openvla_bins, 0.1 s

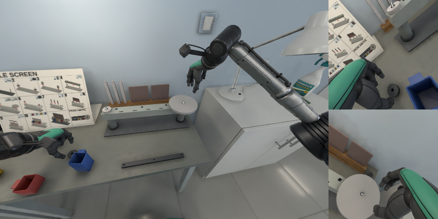R 127 -101 496, -3 75 66, -12 -66 74, 42, tips 15 18 124, 24 76 125, 6 76 125, -10 40 66, -21 39 60. L -400 159 450, -3 75 67, 11 66 -74, 32, tips 15 -15 125, 15 -79 125, 6 -43 75, -10 -40 66, -21 -39 59. Base. Head -8 30. Camera 492, 3 -75 -66

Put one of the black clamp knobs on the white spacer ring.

128 128 128 128 128 128 113 128 128 128 128 128 128 128 128 128 128 128 128 128 128 128 128 130 129 128 128 128 84 128 128 128 128 128 128 128 128 128 128 128 128 128 128 128 128 128 128 128 128
